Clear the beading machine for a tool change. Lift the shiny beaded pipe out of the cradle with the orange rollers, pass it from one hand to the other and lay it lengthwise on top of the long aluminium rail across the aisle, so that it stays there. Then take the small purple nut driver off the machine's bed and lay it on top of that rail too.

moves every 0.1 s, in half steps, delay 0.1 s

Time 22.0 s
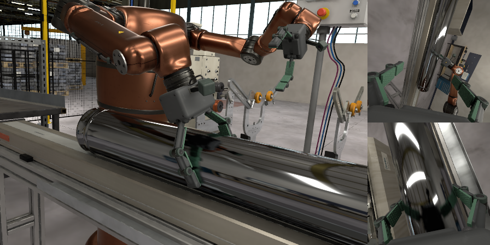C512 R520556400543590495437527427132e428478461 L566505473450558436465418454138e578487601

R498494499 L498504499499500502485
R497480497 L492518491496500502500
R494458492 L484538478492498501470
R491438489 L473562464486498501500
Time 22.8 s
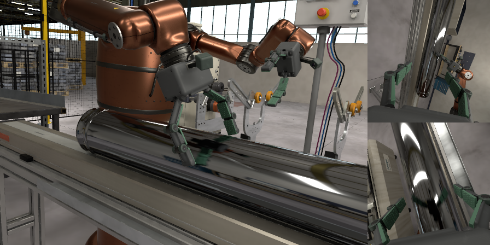C512 R517541397543590495436527428138e426470461 L560521464449548429467412465095e570503597

R487408484 L456608438473494503472
R488430487 L460600442476496503500
R494454492 L465584449479496503475
R495476496 L475562462485496503500
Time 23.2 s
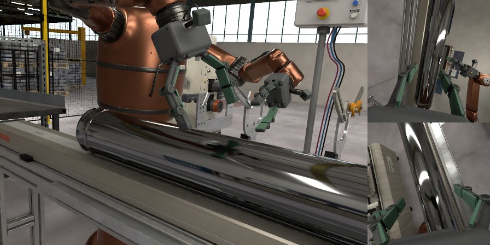C512 R515526394543590495436527428138e426465461 L552540453449535421470407478060e558513590

L481542476490496502500
hold
L498506496
L500500500
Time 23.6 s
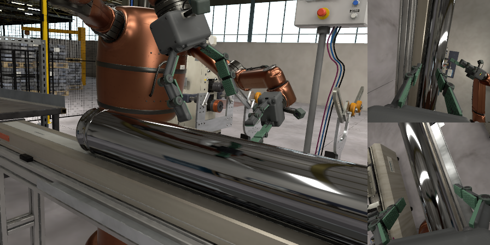C512 R515524394543590495436527428138e427464461 L549547449450530419472406483047e553515587

hold
hold
hold
hold
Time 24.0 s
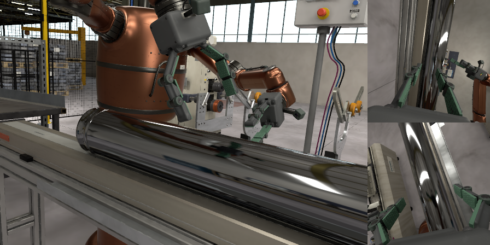C512 R515524394543590495436527428138e427464461 L549547449450530419471406483047e553515587

R502500501 L503500500
R501500498
L501500498
hold
hold
